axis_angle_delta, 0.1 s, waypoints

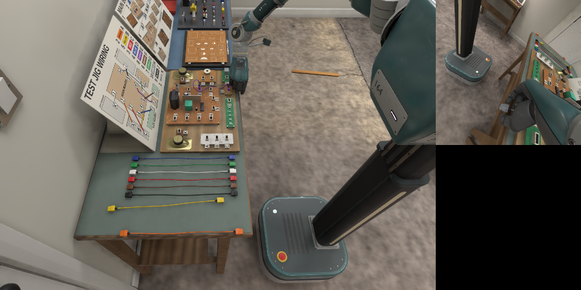R 319 -461 779, -4 -10 -99, 6 99 -11, 14, tips 15 26 124, 15 67 125, 7 43 74, -10 40 66, -22 39 60. Base. Camera 455 369 1550, -3 -57 -82, -100 3 1

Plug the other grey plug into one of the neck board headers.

position: -0.1 0.0 0.0; gripper: 1.2; thumb: 0.0 0.2 0.0; index: 0.0 -0.2 0.0; middle: -0.1 0.0 0.0; ring: -0.1 0.0 0.0; little: 0.1 0.0 0.0
base: 0.0 0.0 0.0
